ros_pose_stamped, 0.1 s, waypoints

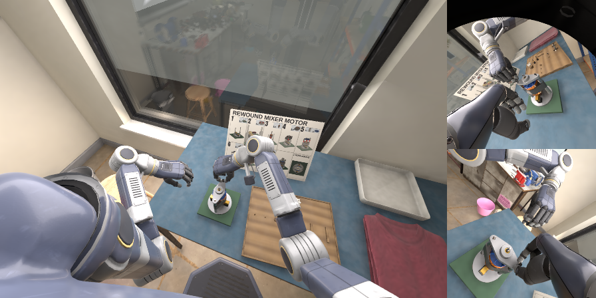R 422 143 154, 0 0 -100, -25 97 0, 0, tips 15 37 124, 16 57 125, 6 44 65, -10 42 57, -22 41 52. L 350 286 154, 10 -18 -98, -46 87 -21, 19, tips 15 -30 125, 21 -64 125, 4 -65 126, -12 -65 122, -28 -67 109. Base. Camera 105 28 764, 60 22 -77, 34 -94 0
right_pose: {position: {x: 0.4216, y: 0.1435, z: 0.1535}, orientation: {x: -0.125, y: 0.992, z: 0.000, w: 0.001}}
right_gripper: {position: 0.0000}
right_thumb: {thumb_x: 0.0151, thumb_y: 0.0368, thumb_z: 0.1242}
right_index: {index_x: 0.0162, index_y: 0.0574, index_z: 0.1251}
right_middle: {middle_x: 0.0064, middle_y: 0.0444, middle_z: 0.0645}
right_ring: {ring_x: -0.0098, ring_y: 0.0419, ring_z: 0.0572}
right_little: {little_x: -0.0217, little_y: 0.0413, little_z: 0.0517}
left_pose: {position: {x: 0.3497, y: 0.2863, z: 0.1541}, orientation: {x: -0.239, y: 0.965, z: -0.100, w: 0.027}}
left_gripper: {position: 0.0194}
left_thumb: {thumb_x: 0.0150, thumb_y: -0.0299, thumb_z: 0.1246}
left_index: {index_x: 0.0210, index_y: -0.0640, index_z: 0.1253}
left_middle: {middle_x: 0.0041, middle_y: -0.0645, middle_z: 0.1255}
left_ring: {ring_x: -0.0124, ring_y: -0.0652, ring_z: 0.1217}
left_little: {little_x: -0.0276, little_y: -0.0674, little_z: 0.1095}
base: {forward: 0.0000, left: 0.0000, turn_left: 0.000}

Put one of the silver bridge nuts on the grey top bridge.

right_pose: {position: {x: 0.4218, y: 0.1440, z: 0.1506}, orientation: {x: -0.121, y: 0.993, z: -0.003, w: 0.001}}
right_gripper: {position: 0.0006}
right_thumb: {thumb_x: 0.0161, thumb_y: 0.0441, thumb_z: 0.1221}
right_index: {index_x: 0.0171, index_y: 0.0512, index_z: 0.1230}
right_middle: {middle_x: 0.0063, middle_y: 0.0443, middle_z: 0.0650}
right_ring: {ring_x: -0.0100, ring_y: 0.0413, ring_z: 0.0579}
right_little: {little_x: -0.0209, little_y: 0.0403, little_z: 0.0524}
left_pose: {position: {x: 0.3498, y: 0.2860, z: 0.1541}, orientation: {x: -0.245, y: 0.964, z: -0.098, w: 0.028}}
left_thumb: {thumb_x: 0.0151, thumb_y: -0.0295, thumb_z: 0.1247}
left_index: {index_x: 0.0210, index_y: -0.0641, index_z: 0.1253}
left_middle: {middle_x: 0.0041, middle_y: -0.0644, middle_z: 0.1261}
left_ring: {ring_x: -0.0125, ring_y: -0.0657, ring_z: 0.1217}
left_little: {little_x: -0.0275, little_y: -0.0673, little_z: 0.1094}
base: {forward: 0.0003, left: 0.0002, turn_left: 0.000}
